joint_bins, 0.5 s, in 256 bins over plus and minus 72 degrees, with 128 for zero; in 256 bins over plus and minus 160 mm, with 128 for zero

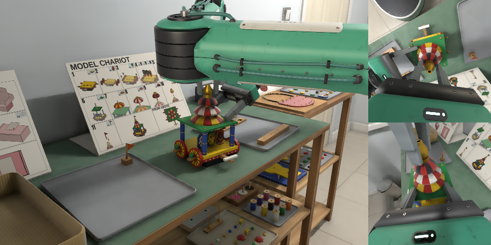R joints 76 42 -90 105 -86 26 -19, 609 -14 130, 26 81 -52, 95 -30 0, 75. L joints 90 19 -83 86 90 -97 -156, 623 31 207, 0 -1 -100, 67 74 0, 36. Torso joints 623. Base. Camera 130 815 436, 56 -76 -33, -81 -59 0

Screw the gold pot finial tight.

130 128 129 129 128 129 129 173 131 128 127 128 130 128 220 85 120 128 128 128
